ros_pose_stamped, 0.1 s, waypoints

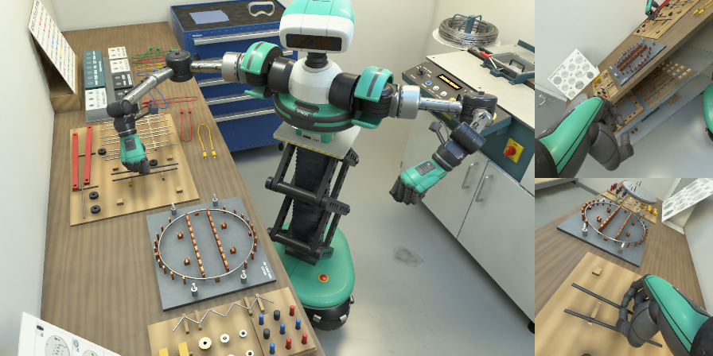R 483 -395 60, -26 4 -97, 73 67 -17, 0, tips 18 37 106, 20 53 108, 6 44 64, -10 40 58, -21 40 52. L 371 420 195, 1 0 -100, -68 73 -1, 5, tips 18 -32 106, 18 -61 108, 6 -44 74, -10 -41 66, -22 -39 59. Base. Camera 1314 506 965, -69 -37 -63, -48 88 1
right_pose: {position: {x: 0.4826, y: -0.3952, z: 0.0596}, orientation: {x: -0.407, y: -0.904, z: 0.036, w: 0.127}}
right_gripper: {position: 0.0000}
right_thumb: {thumb_x: 0.0178, thumb_y: 0.0370, thumb_z: 0.1060}
right_index: {index_x: 0.0195, index_y: 0.0528, index_z: 0.1083}
right_middle: {middle_x: 0.0064, middle_y: 0.0437, middle_z: 0.0642}
right_ring: {ring_x: -0.0100, ring_y: 0.0403, ring_z: 0.0577}
right_little: {little_x: -0.0213, little_y: 0.0403, little_z: 0.0522}
left_pose: {position: {x: 0.3707, y: 0.4197, z: 0.1947}, orientation: {x: -0.365, y: 0.931, z: -0.004, w: 0.004}}
left_gripper: {position: 0.0051}
left_thumb: {thumb_x: 0.0178, thumb_y: -0.0324, thumb_z: 0.1060}
left_index: {index_x: 0.0182, index_y: -0.0614, index_z: 0.1083}
left_middle: {middle_x: 0.0064, middle_y: -0.0436, middle_z: 0.0740}
left_ring: {ring_x: -0.0095, ring_y: -0.0405, ring_z: 0.0656}
left_little: {little_x: -0.0215, little_y: -0.0394, little_z: 0.0592}
base: {forward: 0.0000, left: 0.0000, turn_left: 0.000}

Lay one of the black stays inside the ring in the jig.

right_pose: {position: {x: 0.4858, y: -0.3843, z: 0.0815}, orientation: {x: -0.447, y: -0.886, z: 0.015, w: 0.123}}
right_thumb: {thumb_x: 0.0187, thumb_y: 0.0410, thumb_z: 0.1040}
right_index: {index_x: 0.0201, index_y: 0.0486, index_z: 0.1059}
right_middle: {middle_x: 0.0064, middle_y: 0.0437, middle_z: 0.0637}
right_ring: {ring_x: -0.0104, ring_y: 0.0406, ring_z: 0.0573}
right_little: {little_x: -0.0209, little_y: 0.0404, little_z: 0.0518}
left_pose: {position: {x: 0.3709, y: 0.4203, z: 0.1940}, orientation: {x: -0.361, y: 0.933, z: -0.003, w: -0.001}}
left_gripper: {position: 0.0055}
left_thumb: {thumb_x: 0.0179, thumb_y: -0.0317, thumb_z: 0.1065}
left_index: {index_x: 0.0182, index_y: -0.0606, index_z: 0.1083}
left_middle: {middle_x: 0.0064, middle_y: -0.0435, middle_z: 0.0741}
left_ring: {ring_x: -0.0096, ring_y: -0.0402, ring_z: 0.0653}
left_little: {little_x: -0.0211, little_y: -0.0397, little_z: 0.0584}
base: {forward: 0.0001, left: 0.0001, turn_left: 0.000}
